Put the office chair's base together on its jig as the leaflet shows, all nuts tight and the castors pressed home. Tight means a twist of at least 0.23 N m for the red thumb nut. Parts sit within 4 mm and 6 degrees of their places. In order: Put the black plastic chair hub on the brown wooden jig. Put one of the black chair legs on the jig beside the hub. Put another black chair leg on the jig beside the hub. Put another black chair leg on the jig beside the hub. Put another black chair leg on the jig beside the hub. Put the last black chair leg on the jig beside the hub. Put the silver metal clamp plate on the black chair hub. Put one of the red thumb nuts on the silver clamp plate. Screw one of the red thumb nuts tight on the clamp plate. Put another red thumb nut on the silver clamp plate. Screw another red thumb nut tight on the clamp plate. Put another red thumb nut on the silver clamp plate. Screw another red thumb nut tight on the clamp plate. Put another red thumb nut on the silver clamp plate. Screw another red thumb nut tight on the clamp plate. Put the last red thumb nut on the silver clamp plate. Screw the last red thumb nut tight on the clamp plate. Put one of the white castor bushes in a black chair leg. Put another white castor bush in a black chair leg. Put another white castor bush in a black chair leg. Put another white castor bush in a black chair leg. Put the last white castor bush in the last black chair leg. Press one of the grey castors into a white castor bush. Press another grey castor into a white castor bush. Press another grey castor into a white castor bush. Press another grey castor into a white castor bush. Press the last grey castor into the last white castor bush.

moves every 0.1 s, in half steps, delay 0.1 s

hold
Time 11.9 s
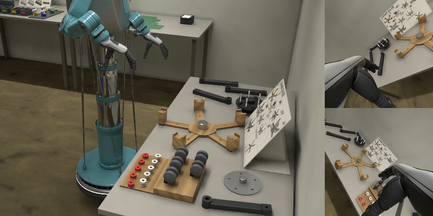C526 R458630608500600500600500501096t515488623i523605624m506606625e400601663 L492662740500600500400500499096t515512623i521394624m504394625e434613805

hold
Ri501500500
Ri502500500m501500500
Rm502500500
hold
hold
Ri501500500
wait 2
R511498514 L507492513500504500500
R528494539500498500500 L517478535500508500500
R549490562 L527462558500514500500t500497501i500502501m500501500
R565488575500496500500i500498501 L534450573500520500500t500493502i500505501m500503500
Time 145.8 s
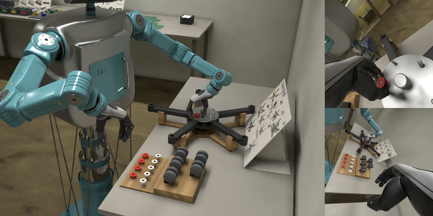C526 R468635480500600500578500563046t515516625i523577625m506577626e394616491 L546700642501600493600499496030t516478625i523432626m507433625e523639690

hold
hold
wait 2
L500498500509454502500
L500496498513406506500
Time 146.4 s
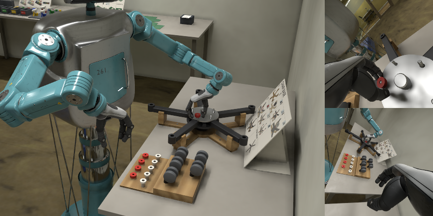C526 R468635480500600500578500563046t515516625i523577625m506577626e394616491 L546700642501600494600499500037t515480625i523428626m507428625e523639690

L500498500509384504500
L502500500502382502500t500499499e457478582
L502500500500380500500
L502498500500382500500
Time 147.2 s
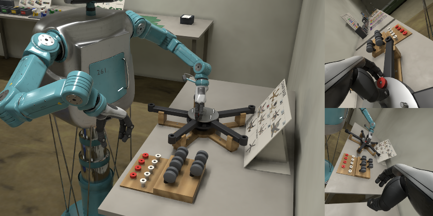C526 R468635480500600500578500563046t515516625i523577625m506577626e394616491 L546699642499600501491499600036t515479624i523428626m507428625e506630717

L500500500500392498500e389590485
L502500500500386498500
L504498501502382498500
L502498502502380498500
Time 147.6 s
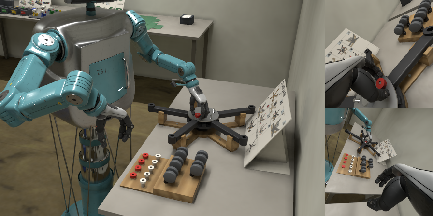C526 R468635480500600500578500563046t515516625i523577625m506577626e394616491 L546700642499600500422499563036t515479624i523428626m507428625e484647715

L500498502502380498500
L500500500502380500500i501501500e455576350
L500500498502380500500t500496500i501506500m500505500e500548372
L500500498502380500500e537528397
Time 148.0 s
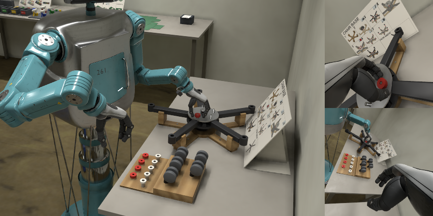C526 R468635480500600500578500563046t515516625i523577625m506577626e394616491 L546700643499600499402499481035t515478624i524428626m507428625e468667688

L500498502504382499500i500506500m500505500e544518392
L501500504504382501500t500497500i500506500m500505500
L498500502502410502500t500502501i500506500m499498501
L500500498502458500500t500501500i500506499
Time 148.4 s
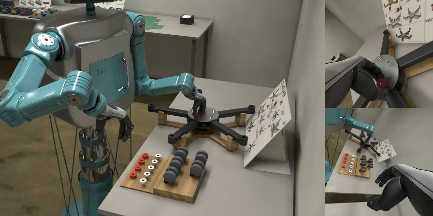C526 R468635480500600500578500563046t515516625i523577625m506577626e394615491 L546700643500600499449499414024t515475624i524436626m507436625e475672665

Li500506500
Lt500496499i499502499m500502499
L502500498500530500500t501490498i499503498m500505498e495502536
L504500497498574500500t501486497i498505498m500507498
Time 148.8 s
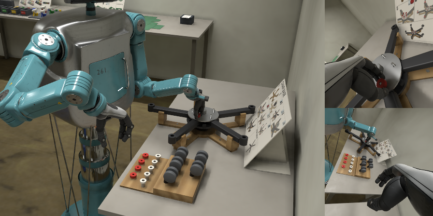C526 R468635480500600500578500563046t515516625i523577625m506577626e394616491 L547700643500600500456500410022t515475624i524440626m506435625e477672658

L502500500500604500500t501493499i499504499m500503499
L502498498500614500500t500492498i499504499
L504500497500616500500t500490498i499504499m500502499
L504500497498616500500t499488497i499505498m500503499
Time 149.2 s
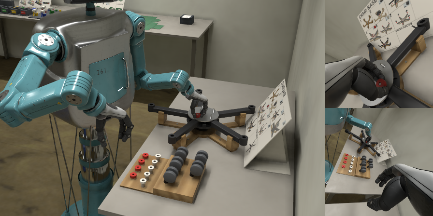C526 R468635480500600500578500563046t515516625i523577625m506577626e394616491 L547700642500600501407500463019t516474624i523441625m506438624e473670679

L502500498498616500500t500487497m500503499
L502500500498616500500t500486496i500505498m500503499
L502500500498614500500
L502500498498614500500t499486496
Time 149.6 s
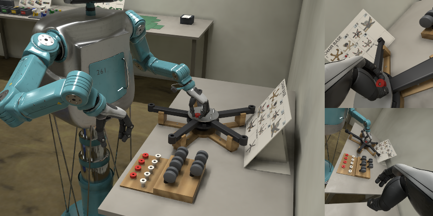C526 R468635480500600500578500563046t515516625i523577625m506577626e394616491 L546700642499600501410499544019t516473624i524441625m506438624e479656707

L502500498498608500500
L502500498498594500500i499504499
L504500499498584500500e592408501
L505500503498580500500
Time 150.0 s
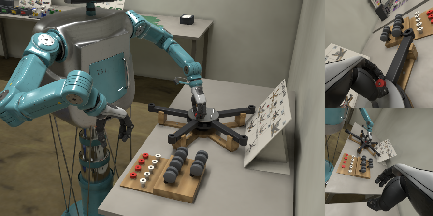C526 R468635480500600500578500563046t515516625i523577625m506577626e394616491 L546700641500600501464499593018t515473624i524441625m506438624e501629721

L504500501498582500500
L504498499498588500500
L502498500498600500500
L502500498498610500500
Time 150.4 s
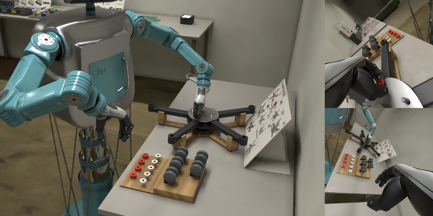C526 R468635480500600500578500563046t515516625i523577625m506577626e394616491 L546700642500600501524499597019t516472624i524441625m506437624e510627716

L502500498498614500500
L502498498498616500500
L500500498500616500500t498488497i499506498m500505498
L500500498500616500500
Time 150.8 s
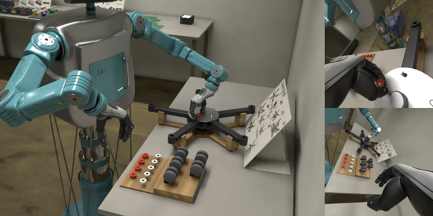C526 R468635480500600500578500563046t515516625i523577625m506577626e394616491 L546700642500600500582500557019t516472624i524441625m506437624e519636700

L499498496500616500500e544492431
L499498496500606500500t499491498i499503499m500503499e545474447
L497498496500566500500t500497500i500501500m500501500
L497498496t500501500i500499500m500499500
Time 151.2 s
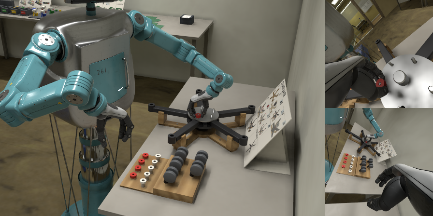C526 R468635480500600500578500563046t515516625i523577625m506577626e394616491 L546700643500600500597500474019t516473624i524441625m507438624e528635687

Li500499500m500498500
Lt499501499i500498500m500497500
Lt499501499i500497500m500497500
Lt499505500i500492500m500494500
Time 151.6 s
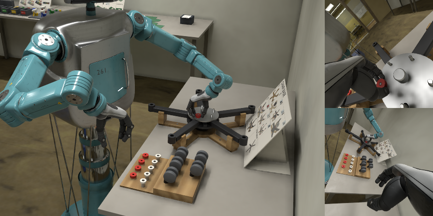C526 R468635480500600500578500563046t515516625i523577625m506577626e394616491 L546700643500600500595500470023t517476624i524439625m507436624e529634686

Lt498506500i500490500m500494500
Lm500495501
Lt499500500
Lt500497501
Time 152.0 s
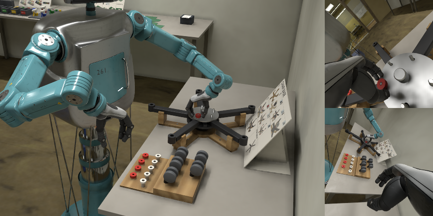C526 R468635480500600500578500563046t515516625i523577625m506577626e394616491 L546700642500600500595500470037t515481624i524430625m507429624e529634686

Li500499500m500499500
hold
hold
L502502498502458500500
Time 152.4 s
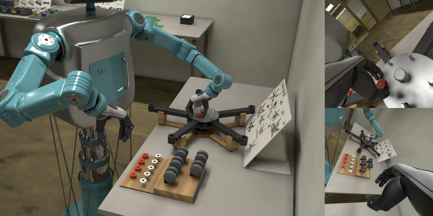C526 R468635480500600500578500563046t515516625i523577625m506577626e394616491 L546700642500600500595500470036t515479625i524428625m507428625e529634686

L502502498502414500500
L502500500500394500500e479486559
L502500500498392500500
L502500498498392500500
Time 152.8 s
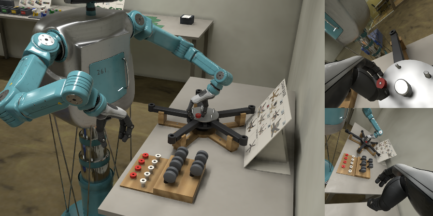C526 R468635480500600500578500563046t515516625i523577625m506577626e394616491 L546700642500600501596500528036t515478625i524428625m507428625e526633692

L502500500500392500500t500496499i500502500m500502500
L502498500500392498500t500494499i500504500m500505500
L502498500498394498500t500495500i500504500e471434571
L502498498498402498500t500497500i500504500m500505500
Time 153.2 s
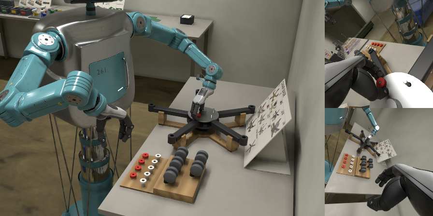C526 R468635480500600500578500563046t515516625i523577625m506577626e394615491 L546700642500600502548499588029t515474624i524431625m507431625e519626708

L502500498500410500500t500502500i500504500m500505500
L499500496498432500500i500504500m500505500
L497498496496466499500i500504500m500505500
L500498498498490498500i500504500m500505500
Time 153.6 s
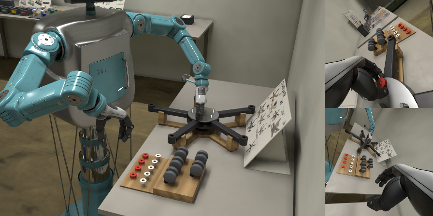C526 R468635480500600500578500563046t515516625i523577625m506577626e394615491 L547700641500600501493499600025t515476624i524435625m507436625e516614716

Li500504500m499500500
L498500500500516500500i499505500m500499500
L496502503500548500500t500497500i499501500m500502499
L496500503500572500500t501492499i499503499m500506499
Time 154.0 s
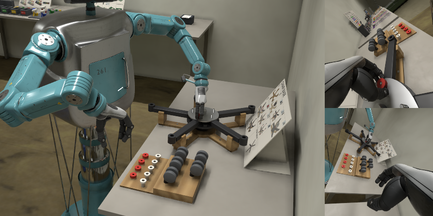C526 R468635480500600500578500563046t515516625i523577625m506577626e394615491 L546700641500600501500499600023t515476624i524439626m506437626e516614717

L496500503500590500500t501488498i499504498m500508498
L494500503500600502500t500488497i499505498m500508497
L494498503500606502500t500487497i499506498
L496500503500608500500i499505498
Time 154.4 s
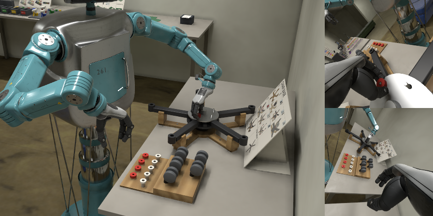C526 R468635480500600500578500563046t515516625i523577625m506577626e394615491 L546700642500600500562500579019t516474624i524440625m507439626e519625709

L496500501502608500500
L496498503502608500500
L498498502502608500500
L500500502502608500500e531500439
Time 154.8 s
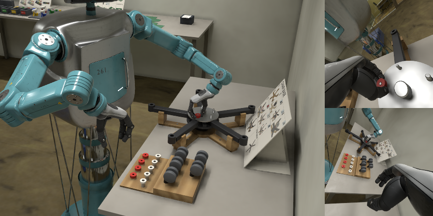C526 R468635480500600500578500563046t515516625i523577625m506577626e394615491 L545700642500600499599500512019t516474624i523440625m507439626e525633694

L500500500502608500500e537476450
L500500502502606500500t499489497i500503499m499506497e538462462
L500500502502574500500t499495499i500502500m500503499
Lt500501500i499500500m500499500
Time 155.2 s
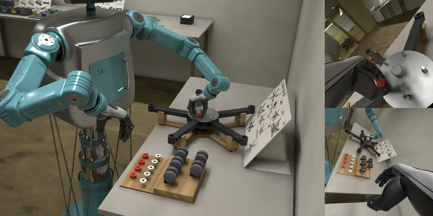C526 R468635480500600500578500563046t515516625i523577625m506577626e394616491 L546700643500600500581500441019t517474624i524440625m506439625e532630683

L498500500500506500500t500502500i500499500
Lt499502500i500498500m500498500
Lt499502500i500498500m500498500
Lt499504500i500495500m500495500
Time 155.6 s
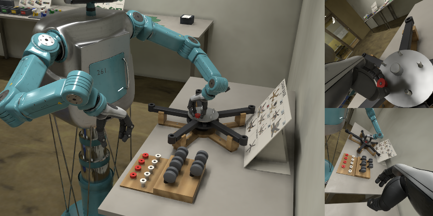C526 R468635480500600500578500563046t515516625i523577625m506577626e394616491 L546700643500600500576501436024t517476625i524438625m507437626e533629682

Lt499505500i500492500m500491500
L500500502t499503500i500492500
Lt499500500
Lt499498500
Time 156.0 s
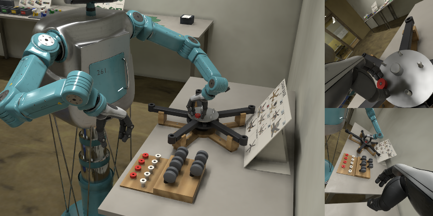C526 R468635480500600500578500563046t515516625i523577625m506577626e394616491 L545700643500600500577501436037t516481625i523430625m507429626e533629682

hold
hold
L502500498500458498500
L503500495500418498500
L501500496498400500500
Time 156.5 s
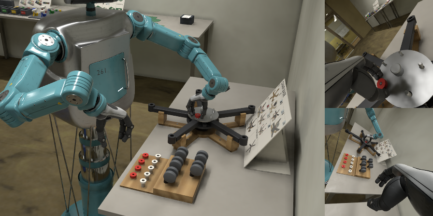C526 R468635480500600500578500563046t515516625i523577625m506577626e394616491 L546700643500600500583500444036t515479625i523428625m507428626e533629683

L500500498498398500500e485488548
L500500500500398500500
L502500500500400500500
L500500500498400500500
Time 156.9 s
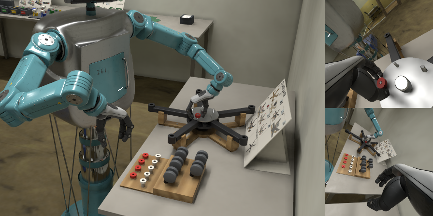C526 R468635480500600500578500563046t515516625i523577625m506577626e394615491 L546700642500600501599499515036t515479625i523428625m507428626e530627692

L502500500498398498500t500496500i500501501m500504500
L500498500498398498500t500494500i500504501m500506500
L500498498498400500500m500506500
L499500496498402500500t500495500i500507500m500506500
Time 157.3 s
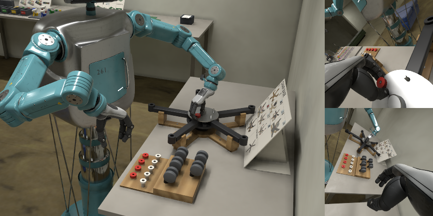C526 R468635480500600500578500563046t515516625i523577625m506577626e394615491 L546700642500600501563499578030t515476625i523429626m507431626e523621707

L501500496498406498500t500495500i500507500m500506500
L497498496498438498500t500500499i500507500m500506500
Li500507499m500506499
Li500502499
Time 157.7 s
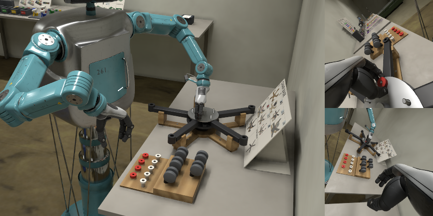C526 R468635480500600500578500563046t515516625i523577625m506577626e394615491 L547700642500600501506499600021t514474625i524437626m507438626e519612715

L498500498500506500500t502491499i500503499m500502499
L498500500500540500500t503484497i499505498m499503498
L496500499500580500500t503480496i499507498m499506497e520538468
L496500499500604502500t502483496i499508498
